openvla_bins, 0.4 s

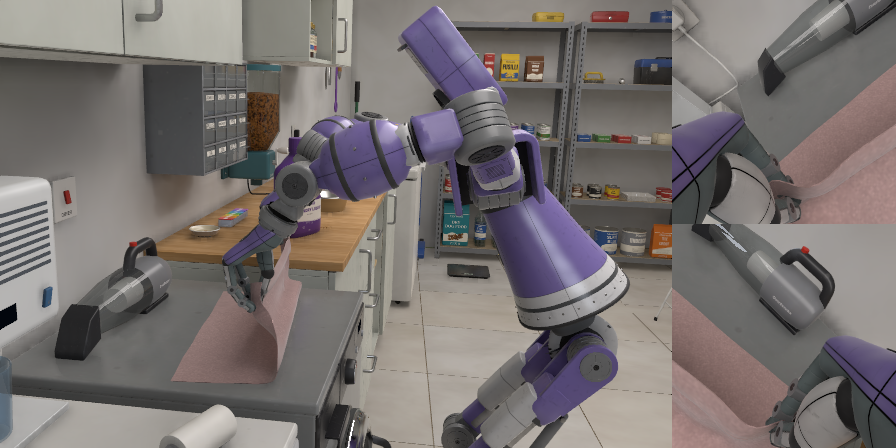R -127 33 1566, 11 97 21, -99 13 -8, 0, tips 14 43 124, 22 49 125, 3 48 126, -13 47 122. L -138 130 1143, 10 98 19, 98 -7 -16, 0, tips 17 -42 123, 21 -52 126, 3 -47 124, -13 -47 122. Camera 502, 2 -98 -21

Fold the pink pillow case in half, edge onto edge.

99 144 132 130 131 112 0 128 128 128 128 128 128 128 128 128 128 128 128 103 142 132 126 131 112 0 128 128 128 128 128 128 128 128 128 128 128 128
